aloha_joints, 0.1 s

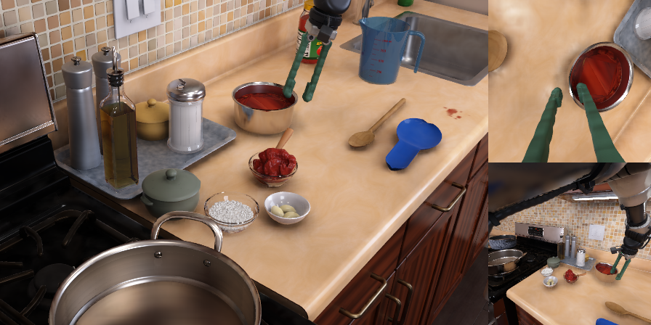R joints 18 56 -3 70 19 49 14, 698 -168 987, 16 16 -97, 69 69 23, 29. Torso joints 305. Camera 73 902 1559, 49 -69 -53, -79 -60 5
[0.307, 0.971, -0.044, 1.221, 0.333, 0.860, 0.245, 0.30, 0.305]

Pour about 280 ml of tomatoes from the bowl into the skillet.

[0.307, 0.987, -0.038, 1.222, 0.337, 0.842, 0.241, 0.26, 0.305]
